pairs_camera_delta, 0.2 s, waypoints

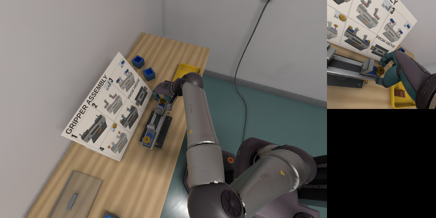R -3 -38 717, 1 45 89, -82 -51 27, 40, tips 15 20 124, 24 74 125, 7 75 126, -10 41 66, -21 39 59. Camera 764, 0 -45 -89

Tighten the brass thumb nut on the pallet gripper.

position x=-1 y=-2 z=-1 rotation rx=+0.2 ry=-13.3 rz=-24.1 grip=+1 thumb thumb_x=+0 thumb_y=+0 thumb_z=+0 index index_x=+1 index_y=+0 index_z=+0 middle middle_x=+0 middle_y=+0 middle_z=+0 ring ring_x=+0 ring_y=-1 ring_z=+0 little little_x=+0 little_y=+0 little_z=+0
